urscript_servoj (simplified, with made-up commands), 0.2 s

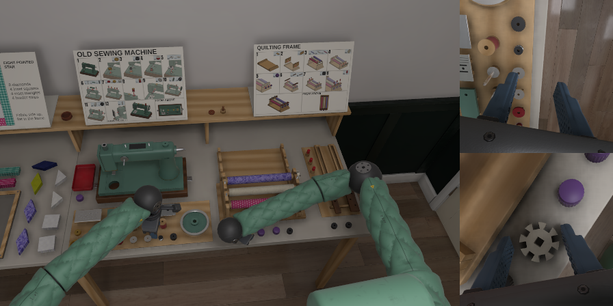R joints 83 8 -107 110 -119 102 150, 602 122 22, 35 -36 -86, -71 -71 0, 56. L joints 84 82 -89 126 -94 86 -56, 576 457 163, 0 0 -100, -98 18 0, 43. Torso joints 632. Base. Camera -58 310 1391, 61 -10 -78, -11 -99 4
right: servoj([1.4449, 0.1384, -1.8761, 1.9115, -2.0724, 1.7716, 2.6190])
right: rq_move(125)
left: servoj([1.4588, 1.4272, -1.5448, 2.1994, -1.6482, 1.5074, -0.9742])
left: rq_move(156)
set_torso([0.632])
set_base([0.000, 0.000, 0.0000])

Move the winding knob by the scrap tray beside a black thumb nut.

right: servoj([1.4428, 0.1408, -1.8783, 1.9106, -2.0759, 1.7680, 2.6175])
right: rq_move(101)
set_base([0.000, 0.000, 0.0002])
